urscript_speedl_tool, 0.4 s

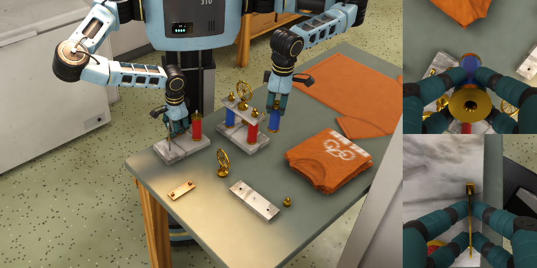R -86 936 1044, 0 100 0, -57 0 82, 0, tips 19 -6 130, 19 6 130, -19 7 130, -19 -5 131. L 226 765 957, 0 100 0, -28 0 -96, 7, tips 19 12 130, 19 -12 130, -19 -12 130, -19 12 130. Base. Camera 985, 0 67 74, 100 0 0

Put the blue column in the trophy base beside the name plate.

speedl(in_tool([0.000, 0.000, 0.000, 0.00, 0.00, 0.00]), a=5) # right
rq_move(234) # right
set_thumb([0.000, -0.037, 0.008]) # right
set_index([0.000, 0.054, 0.020]) # right
set_middle([0.000, 0.055, 0.020]) # right
set_ring([0.000, -0.056, 0.020]) # right
speedl(in_tool([0.000, 0.000, 0.000, 0.00, 0.00, 0.00]), a=5) # left
rq_move(255) # left
set_thumb([0.000, 0.000, 0.000]) # left
set_index([0.000, 0.000, 0.000]) # left
set_middle([0.000, 0.000, 0.000]) # left
set_ring([0.000, 0.000, 0.000]) # left
set_base([0.000, 0.000, 0.000])
